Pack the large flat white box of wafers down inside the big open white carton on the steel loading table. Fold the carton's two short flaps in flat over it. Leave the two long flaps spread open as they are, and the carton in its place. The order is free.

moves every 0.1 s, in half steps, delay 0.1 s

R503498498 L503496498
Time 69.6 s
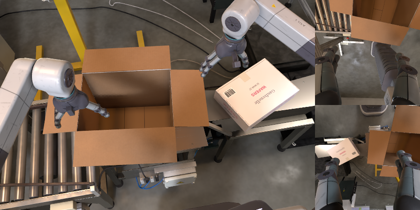C563 R548702387500600500401500484126t500425646i512574647m488574647e625667337 L434699341500600500599500516126t500575645i512426647m488426647e406643251

R503502498 L503500498
R503512498e496520505 L503512498e504508505
R503524498e496540508 L502526499e505522504
R503538500e497554510 L502536499e505536506
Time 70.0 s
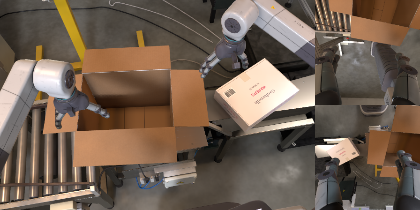C563 R548705387500600500401500484126t500425646i512574647m488574647e625671338 L434703341500600500599500516126t500575645i512426647m488426647e407646251

R503546500e497558510 L502544499e502542506
R502550499e500558510 L502548499e499544506
R502546499e500554510 L503546498e499542506
R502540496e500550510 L503540498500500500500e500542507
